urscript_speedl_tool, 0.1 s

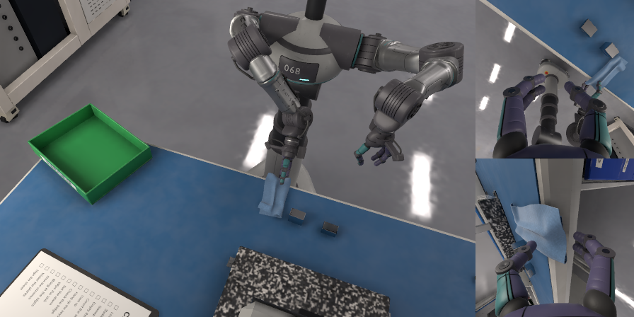R 137 764 537, -21 64 -73, 18 76 62, 42, tips 0 -27 96, 8 27 97, -8 26 97. L 299 592 472, 0 100 0, -98 0 -18, 22, tips 0 17 96, 8 -16 97, -8 -16 97. Camera 1622, 2 78 62, 100 -2 0

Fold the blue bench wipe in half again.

speedl(in_tool([0.004, -0.013, 0.020, 0.00, 0.00, 0.00]), a=5) # right
rq_move(123) # right
set_thumb([0.000, 0.000, 0.000]) # right
set_index([0.000, 0.000, 0.000]) # right
set_middle([0.000, 0.000, 0.000]) # right
speedl(in_tool([0.000, 0.000, 0.000, 0.00, 0.00, 0.00]), a=5) # left
rq_move(188) # left
set_thumb([0.000, 0.000, 0.000]) # left
set_index([0.000, 0.000, 0.000]) # left
set_middle([0.000, 0.000, 0.000]) # left
